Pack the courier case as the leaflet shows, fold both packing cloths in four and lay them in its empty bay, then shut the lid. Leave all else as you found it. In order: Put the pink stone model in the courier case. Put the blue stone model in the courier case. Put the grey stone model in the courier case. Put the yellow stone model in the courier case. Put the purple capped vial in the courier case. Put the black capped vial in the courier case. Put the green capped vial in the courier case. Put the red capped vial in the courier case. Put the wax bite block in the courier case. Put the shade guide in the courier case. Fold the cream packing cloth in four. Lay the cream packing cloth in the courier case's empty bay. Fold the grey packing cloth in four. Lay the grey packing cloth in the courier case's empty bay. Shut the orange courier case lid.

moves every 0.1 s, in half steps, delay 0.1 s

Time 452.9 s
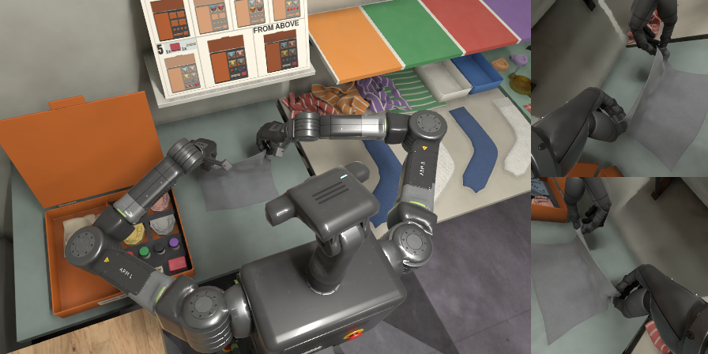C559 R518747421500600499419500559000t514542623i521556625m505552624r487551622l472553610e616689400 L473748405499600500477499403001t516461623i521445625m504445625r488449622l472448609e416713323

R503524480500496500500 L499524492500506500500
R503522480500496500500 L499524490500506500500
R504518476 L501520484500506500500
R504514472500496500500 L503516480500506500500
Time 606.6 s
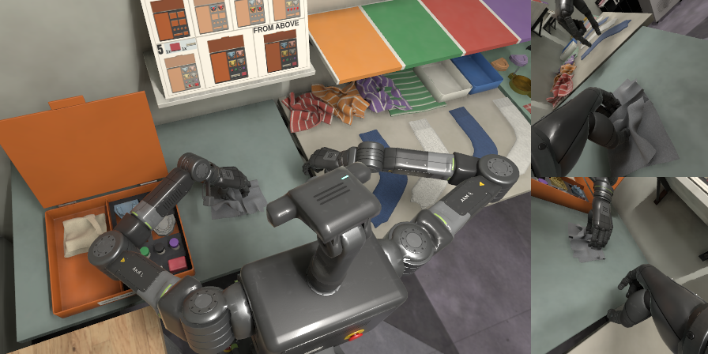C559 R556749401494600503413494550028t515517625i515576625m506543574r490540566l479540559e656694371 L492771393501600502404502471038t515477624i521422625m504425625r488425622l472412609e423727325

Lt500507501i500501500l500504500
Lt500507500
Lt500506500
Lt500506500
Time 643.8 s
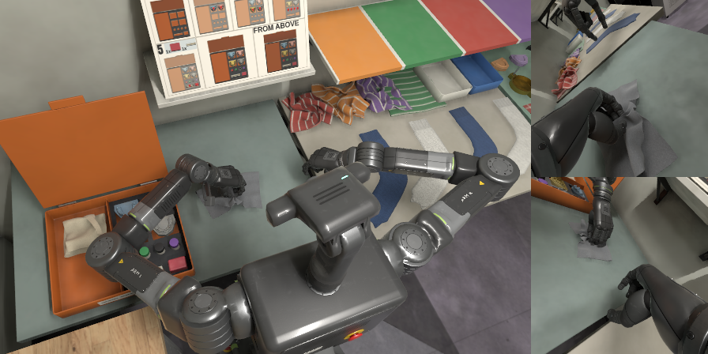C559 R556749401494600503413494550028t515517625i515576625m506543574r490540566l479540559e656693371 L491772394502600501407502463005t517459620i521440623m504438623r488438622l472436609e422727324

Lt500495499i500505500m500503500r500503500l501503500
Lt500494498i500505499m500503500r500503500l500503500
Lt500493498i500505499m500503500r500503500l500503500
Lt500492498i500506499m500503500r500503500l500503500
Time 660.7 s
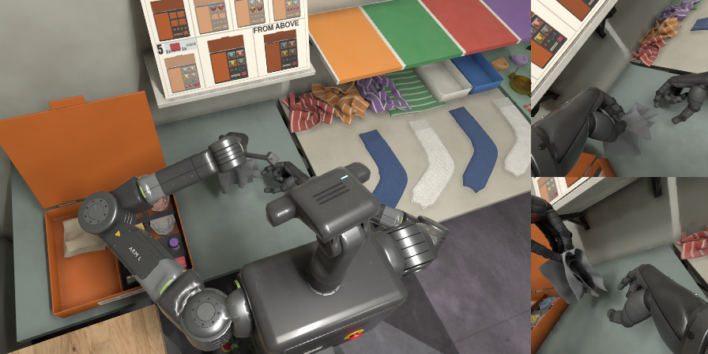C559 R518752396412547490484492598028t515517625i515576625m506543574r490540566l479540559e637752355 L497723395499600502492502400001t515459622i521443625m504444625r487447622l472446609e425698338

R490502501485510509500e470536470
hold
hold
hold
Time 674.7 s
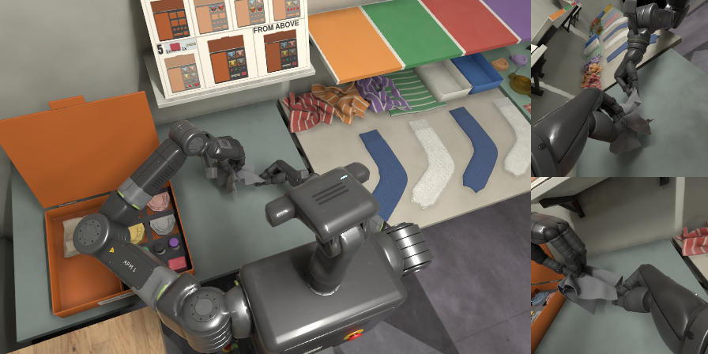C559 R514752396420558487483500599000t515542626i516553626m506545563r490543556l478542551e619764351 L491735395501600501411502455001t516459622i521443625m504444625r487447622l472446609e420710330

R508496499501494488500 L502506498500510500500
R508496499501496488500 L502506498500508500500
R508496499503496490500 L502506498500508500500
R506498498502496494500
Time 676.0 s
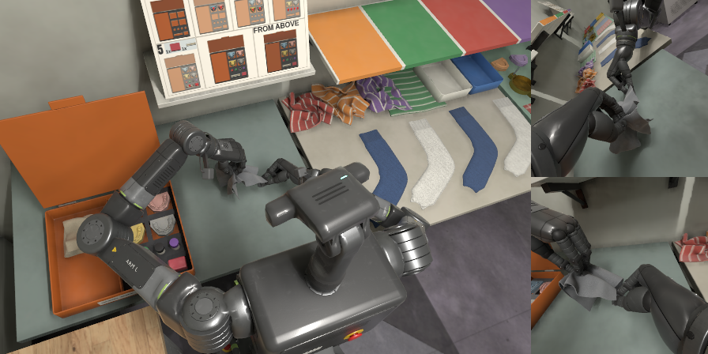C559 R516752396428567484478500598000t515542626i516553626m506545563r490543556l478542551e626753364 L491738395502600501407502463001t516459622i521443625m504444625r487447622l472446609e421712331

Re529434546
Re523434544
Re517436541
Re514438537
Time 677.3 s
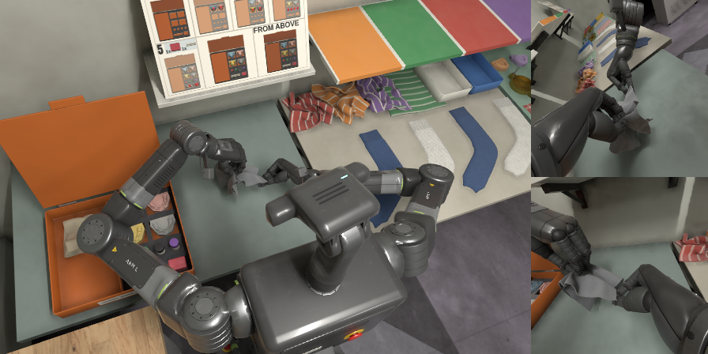C559 R516752396427567484478500598000t515542626i516553626m506545563r490543556l478542551e635725383 L491738395502600501407502463001t516459622i521443625m504444625r487447622l472446609e421712331

R507502492501496492500 L498522494
R509502493503496490500 L499528492
R509504493503496490500 L499526492
R509504493503496490500 L501526492e497506492
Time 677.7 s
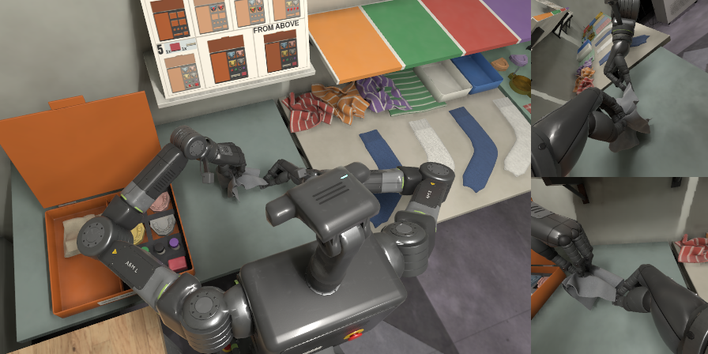C559 R518753395432571483476500597000t515542626i516553626m506545563r490543556l478542551e635724383 L491743394502600501407502463001t516459622i521443625m504444625r487447622l472446609e421714330

R509502491503494492500 L501524492i499510497
R512506495503494492500 L508524495
R518510499503496492500 L516526497
R520512501503496492500 L520524499t501487495r500501500l500501500
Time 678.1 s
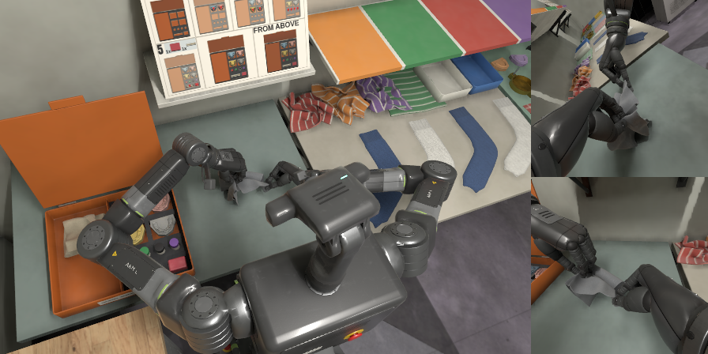C559 R520754394437575482472500596000t515542626i516553626m506545563r490543556l478542551e636722384 L493748393502600501407502463001t516459622i521443625m504445625r487447621l472446609e421716328

R520514499503494492500 L520524501
R520514499503494492500 L518524501
R518512499503496492500 L516524501r500501500
R512506497 L510514499m500505498
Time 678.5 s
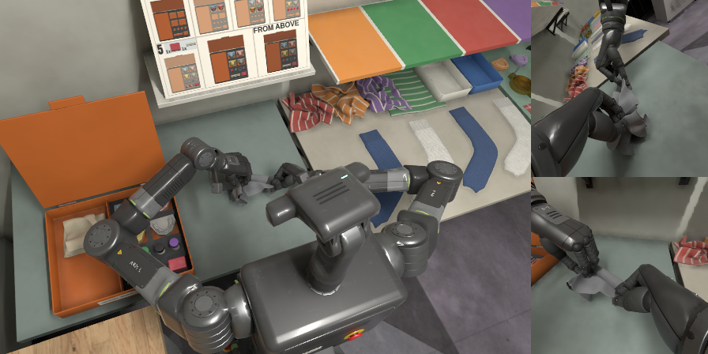C559 R525758394442579481469500595000t514542626i516553626m506545563r490543556l478542551e639720382 L497754394502600501407502463001t516460623i521443626m504445625r487448622l472447609e423719330

L502504498t501486495
hold
Li500511496
Lr500501500
R502498498 L500500498
R510502501500498498500 L510508499l500501500
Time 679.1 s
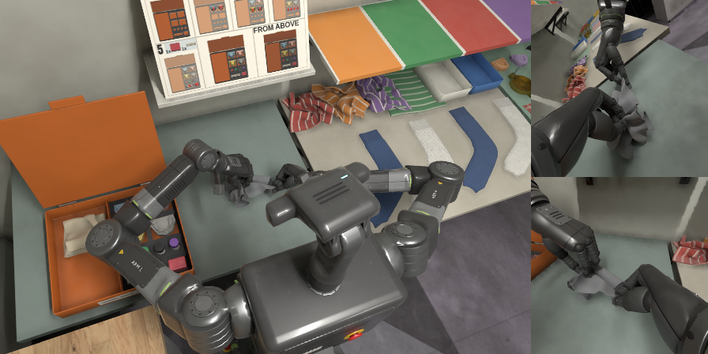C559 R526759394443580481468500595000t514542626i516553626m506545563r490543556l478542551e639719382 L498755394502600501407502463001t516459623i521443626m504445625r487448622l472447609e424720330

R520508503502494496500 L520518501
R526512504502494494500 L526522502
R526512502502494494500 L526522502
R526510502502494494500 L524524502
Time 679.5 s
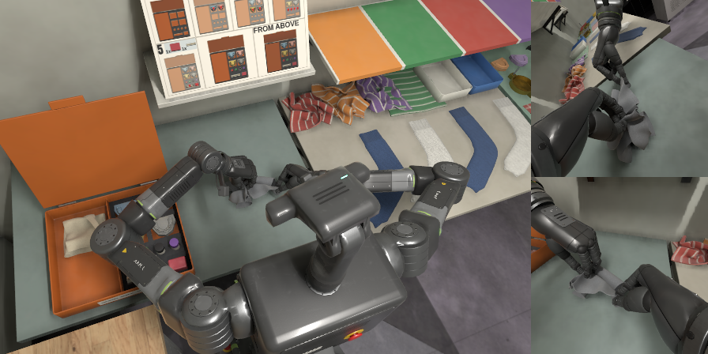C559 R529761395446582480465500594000t514542626i516553626m506545563r490543556l478542551e642717380 L501759395502600501407502463001t516459623i522443626m504445625r487448622l472448609e426722332

R524510504502494494500 L522524501
R524508504502494494500 L522524501
R524504504502494496500 L522522503r501501499
R524502506502496496500 L522520503
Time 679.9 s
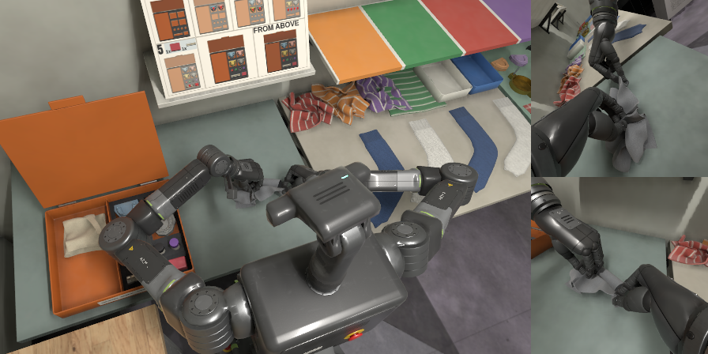C559 R534763396450584479461500592000t514542626i516553626m506545563r490543556l478542551e646715378 L506764396502600501407502463001t516460623i522443626m504445625r487448622l472448609e429725334

R524502504502496496500 L522518503t501485494
R522502501502496494500 L522518503r500501500
R522502501500496496500 L520516503
R514500501500496498500 L512510501
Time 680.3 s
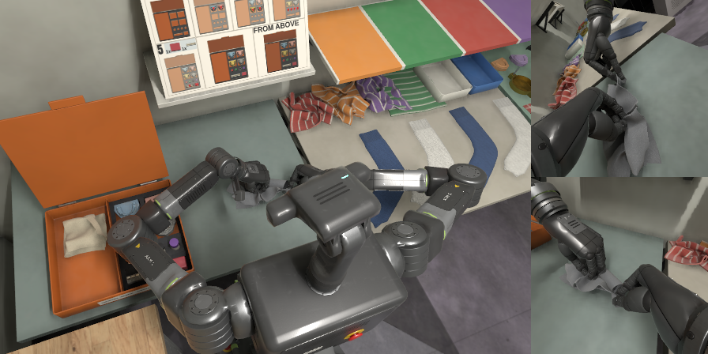C559 R539765397454586479458500591000t514542626i516553626m506545563r490543556l478542551e649712375 L512769397502600501407502463001t516460623i522443626m504445625r488449622l472448609e433727336

hold
hold
hold
hold
hold
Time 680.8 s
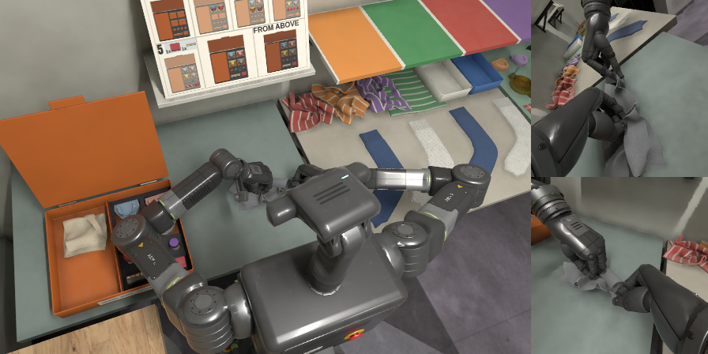C559 R541765397455586478457500590000t514542626i516553626m506545563r490543556l478542551e650711374 L514770397502600501407502463001t516460623i522443626m504445625r487449622l472448609e434728337

Lt501487495i499510497m500504499r500499500l500499500
Lt500498499i499501499m500496500r499492501l499492501
Lt499513501i499489500m500486501r500482501l499482501
Lt499521501i499484500m500483500r500478500l500479500
Lt499522501i500483500m500484500r501485499l501486499
Lt500512501m500492500r500492499l501492499
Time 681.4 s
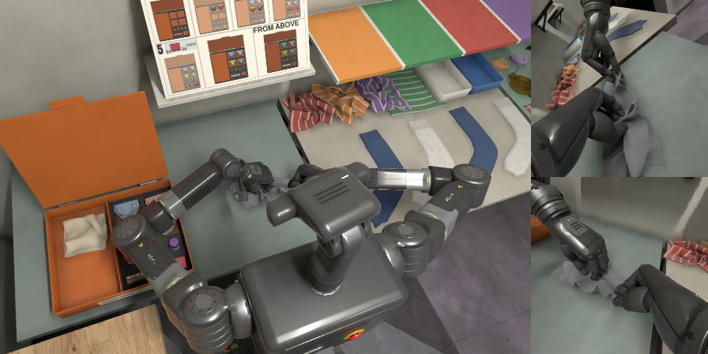C559 R541765397455586478457500590000t514542626i516553626m506545563r490543556l478542551e651711374 L513770397502600501407502463020t515469624i521434626m504434626r487433623l471433610e434728337

Lt500504500i500497500l501495499
hold
Lr500499500
Li500501500
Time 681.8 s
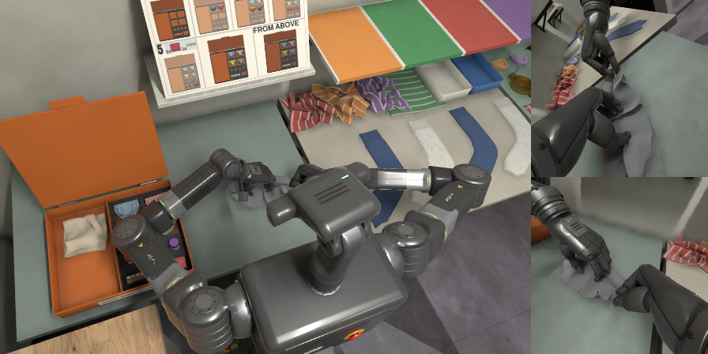C559 R541765397455586478457500590000t514542626i516553626m506545563r490543556l478542551e651711374 L513770397502600501407502463040t515481624i521425626m504426626r487426622l472424609e434728337

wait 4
L498498496
hold
hold
L498498498
hold
L498496498
L498488498
L496478498
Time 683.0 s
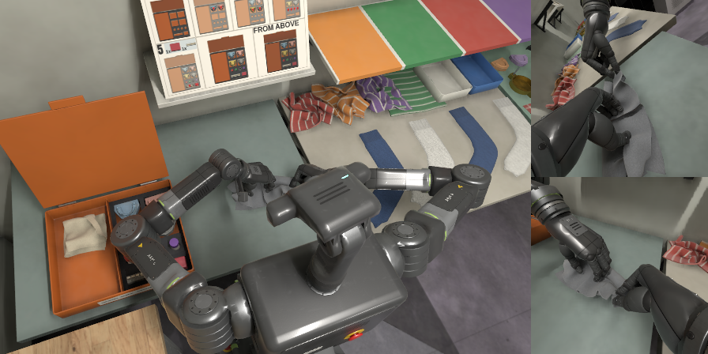C559 R541765397455586478457500590000t514542626i516553626m506545563r490543556l478542551e651711374 L513770397502600501407502463040t515481624i521426626m504426626r487425622l473423609e434728337

L496472498
L496470498
L496470496500498500500e492480505
L494472494500496500500
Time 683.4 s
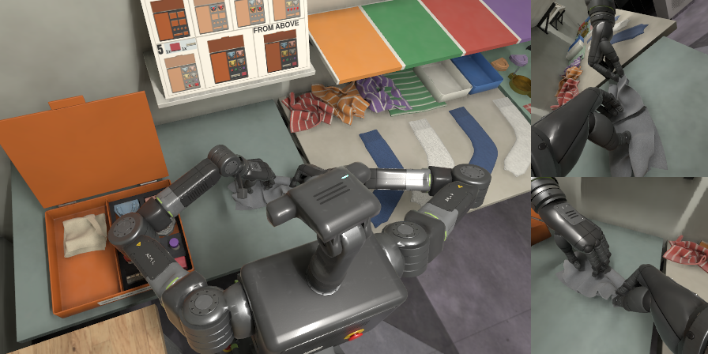C559 R541765397455586478457500590000t514542626i516553626m506545563r490543556l478542551e651711374 L512764397502600501407502463040t515481624i521426626m504426626r487425622l473423609e433726337

L489478491500486500500
L483484489500472500500
L479486487502466500500
L479488485502464500500
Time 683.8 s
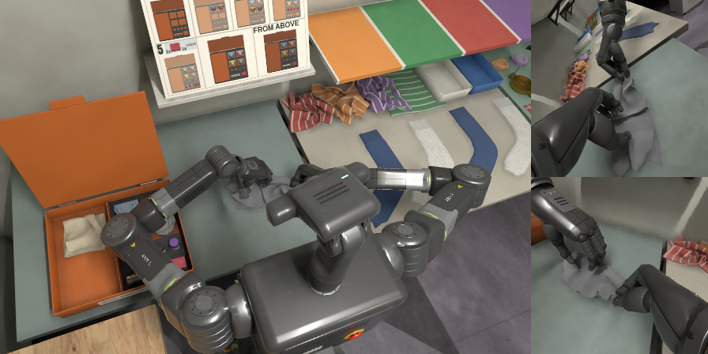C559 R541765397455586478457500590000t514542626i516553626m506545563r490543556l478542551e651711374 L510761396501600501413502450040t515481624i521426626m504426626r487425622l473423609e430723336

L479488487500464500500
L479490487500466500500
L477490486500466500500
L477490486500464498500
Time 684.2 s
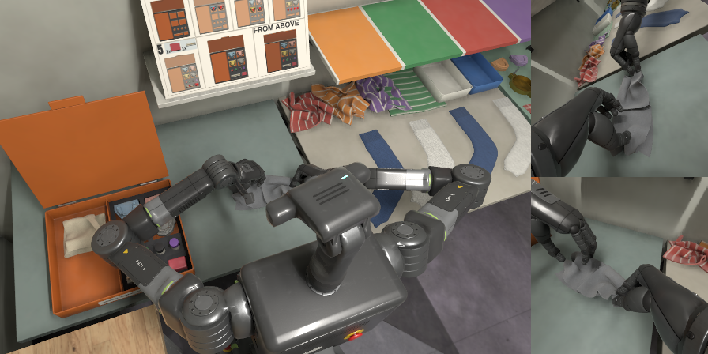C559 R541765397455586478457500590000t514542626i516553626m506545563r490543556l478542551e651711374 L506758393501600502429502430040t515481624i521426626m504426626r487425622l473423609e425723331

L477488486500464498500
L479488489500466500500
L479488489500466500500
L479488487500464500500
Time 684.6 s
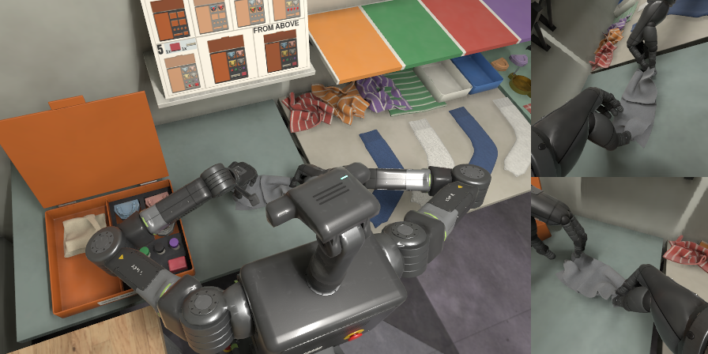C559 R541765397455586478457500590000t514542626i516553626m506545563r490543556l478542551e651711374 L501756391501600503450503414040t515481624i521426626m504426626r487425622l473423609e423724327

L479488487500464500500
L481488489500466502500
L487492491500478502500
L494496496500490500500
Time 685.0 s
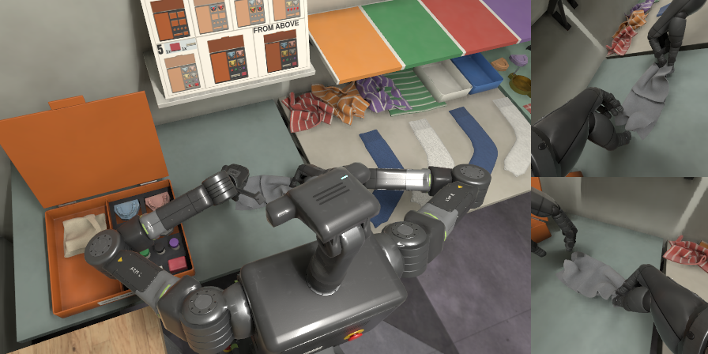C559 R541765397455586478457500590000t514542626i516553626m506545563r490543556l478542551e651711374 L497754389500600503473503404040t515481624i521426626m504426626r487425622l473423609e422725325

L498498498500498500500
hold
hold
Lt500502501i500497501m500502499
Lt500510502i499488502m500516490r500508497l501504500
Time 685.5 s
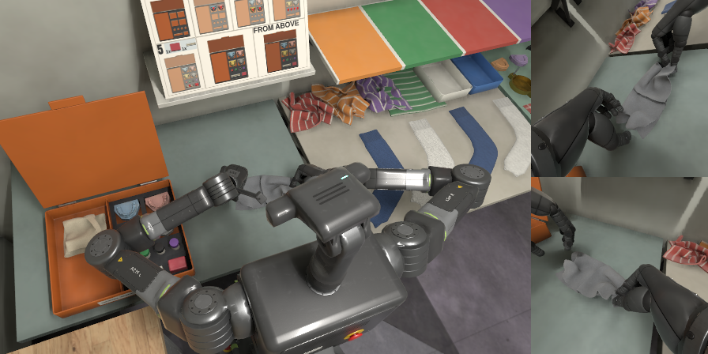C559 R541765397455586478457500590000t514542626i516553626m506545563r490543556l478542551e651711374 L497754388500600503475503403040t515481624i521426626m504426626r487425622l473423609e422725326

Lt500521501i496477500m501525474r501524482l503519494
Lt500527498i495474497m502527459r503535458l506537475
Lt500522497i496481496m502515461r503525452l505533458
Lm501506478r502510464l502518460
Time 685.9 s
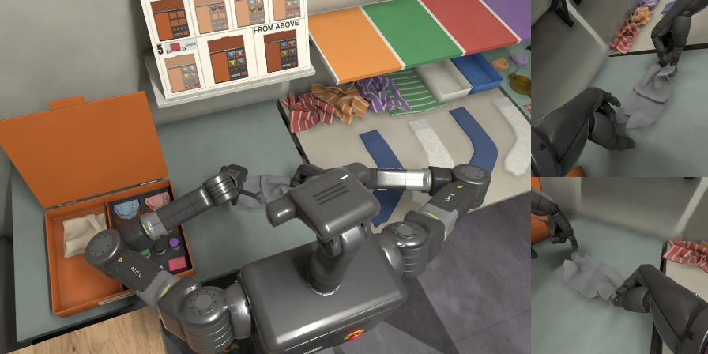C559 R541765397455586478457500590000t514542626i516553626m506545563r490543556l478542551e651711374 L497754388500600503475503403057t515499626i518404626m505451600r488450603l476443602e422725326

Lm500501490l500502477
Lm500500496l500500491
Lr500500498l501500496
Ll501500497
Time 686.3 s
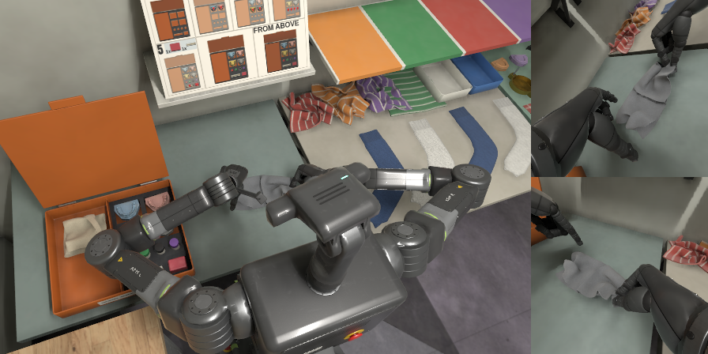C559 R541765397455586478457500590000t514542626i516553626m506545563r490543556l478542551e651711374 L497754388500600503475503403071t515512623i516395624m506457576r490460568l478461563e422725326

L498500500500498500500t500496501i499511502
L500502500500496500500t500490502i499516502
L502504500500492500500t500489501i500517501
L502506502500490500500t500487500i500512500
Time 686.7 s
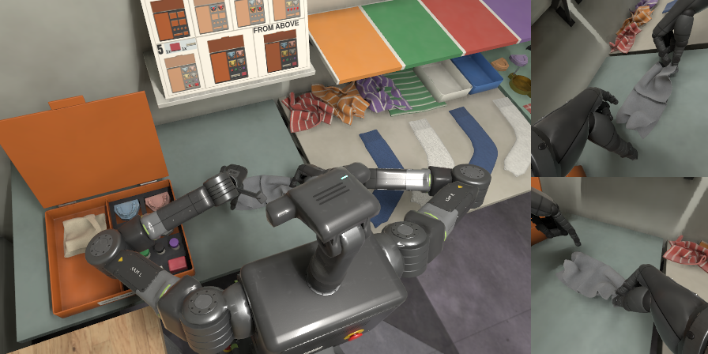C559 R541765397455586478457500590000t514542626i516553626m506545563r490543556l478542551e651711374 L497754389500600503476503403063t515508624i515404625m506456575r490460566l479461560e423725326

L500506502500490500500t500490500i500511500
L500504502500492500500t500489500i500513500
L500504500500492500500t500488500i500512500
L500504500500490500500t500489500i500505500e504500506
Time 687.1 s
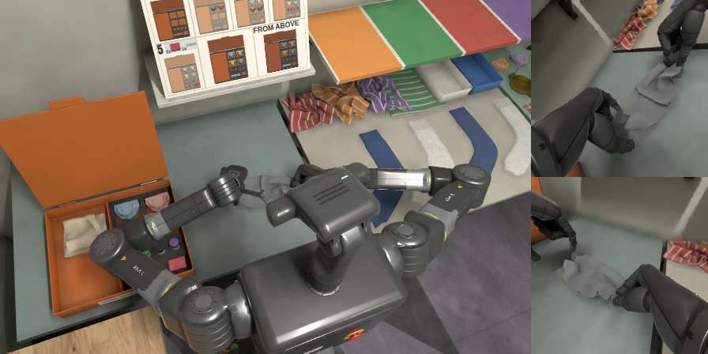C559 R541765397455586478457500590000t514542626i516553626m506545563r490543556l478542551e651711374 L497756389500600503483503402041t515494625i515420625m506456575r490460566l479461560e424727327

L500504502500490500500t500490500i500504500
L500504502500492500500t500495500i500501500
L500506502500492500500t500499499i500507499m500500499r500500499l500500499
L500506500500490500500t500501500i500501500l500500499
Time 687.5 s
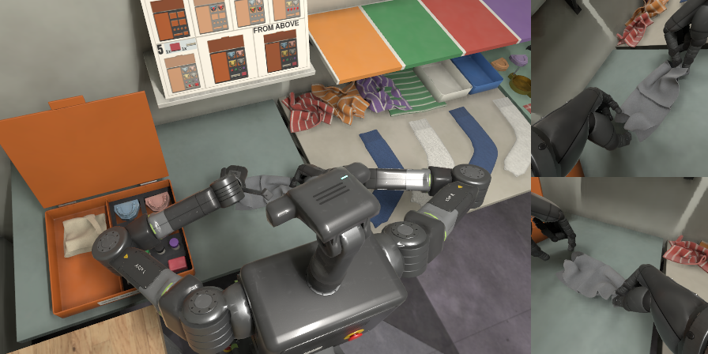C559 R541765397455586478457500590000t514542626i516553626m506545563r490543556l478542551e651711374 L497757390500600503489502401025t515482625i515427625m506456575r490460566l479461560e425727328

L502504500502490500500t500499500l501500500
L502504502502490500500t500494500i500503500l501500500
L500504502500492500500t500499500i499500500m500500501l500500501
L500504502500492500500t500498500i500501500
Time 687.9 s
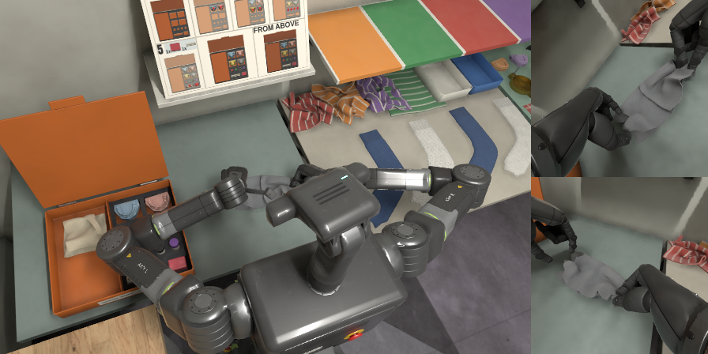C559 R541765397455586478457500590000t514542626i516553626m506545563r490543556l478542551e651711374 L498758391499600503497503400023t515481624i515429625m506456574r490460566l479461559e427729329

L500504502500492500500t500499500i500498500
L500506500500492500500
L500506500500494500500
L500508500500496500500
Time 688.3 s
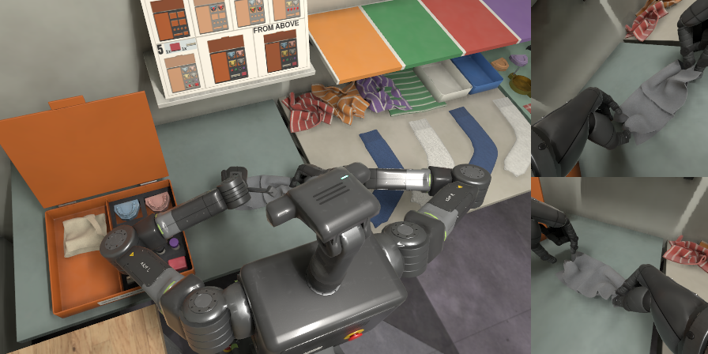C559 R541765397455586478457500590000t514542626i516553626m506545563r490543556l478542551e651711374 L498760391499600503503503400021t515479624i515429625m506456574r490460566l479461560e429730330

L498510500
L498512498
L498512498
L498510498
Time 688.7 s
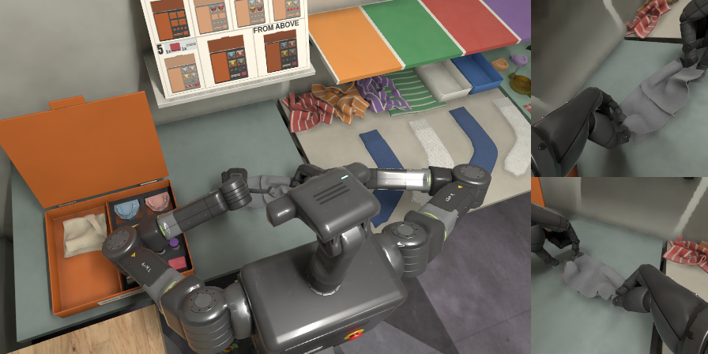C559 R541765397455586478457500590000t514542626i516553626m506545563r490543556l478542551e651711374 L498762392499600503504503400021t515478624i515428625m506456575r490460566l479461560e429731330

L498508498
hold
hold
hold
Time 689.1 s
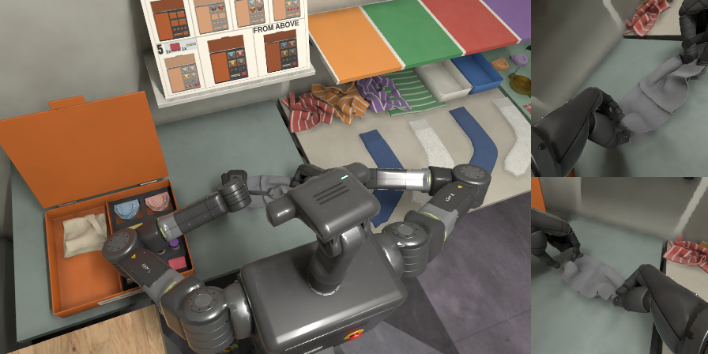C559 R541765397455586478457500590000t514542626i516553626m506545563r490543556l478542551e651711374 L498764392499600503504503400021t515478624i515428625m506456575r490460566l479461560e429732329

L500504500
L502510500
L502512500
L502510500
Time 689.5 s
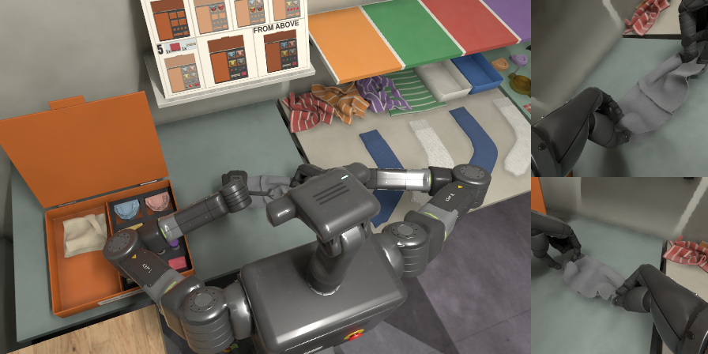C559 R541765397455586478457500590000t514542626i516553626m506545563r490543556l478542551e651711374 L498766392499600503504503400021t515478624i515428625m506456575r490460566l479461560e430733329

L502510502
L502510502
L500510502
L502508500
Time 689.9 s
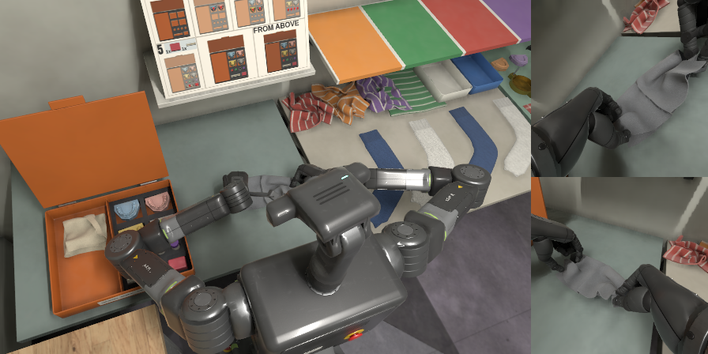C559 R541765397455586478457500590000t514542626i516553626m506545563r490543556l478542551e651711374 L499768393499600503504503400021t515478624i515428625m506456575r490460566l479461560e430734329

hold
L500500498
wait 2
Lt500495500i500505500
Lt500490500i500510500
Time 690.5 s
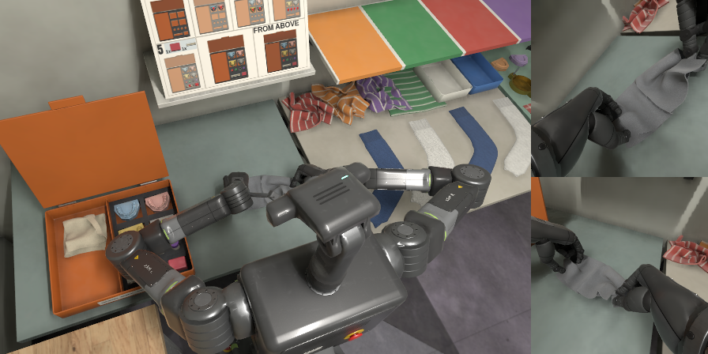C559 R541765397455586478457500590000t514542626i516553626m506545563r490543556l478542551e651711374 L499769393499600503504503400020t515478624i515428625m506456575r490460566l479461560e431735329

Lt500496499i500504499m500500499l500500499
Lt501491498i501509498m500500497r500500498l500500497
Lt501487496i502512496r500500497l501500497
Lt501488497m500500497
